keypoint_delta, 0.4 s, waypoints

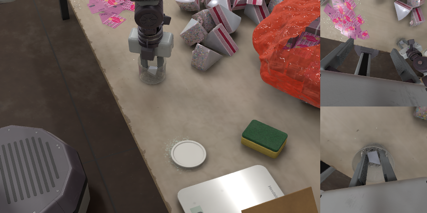R -25 951 1098, 3 99 13, 97 0 -22, 31. L -72 673 1328, 0 100 0, 36 0 -93, 104. Camera 964, 0 70 71, 100 1 0

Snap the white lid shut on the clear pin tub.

R501469499500499500500499500 L499500500501500500501500500
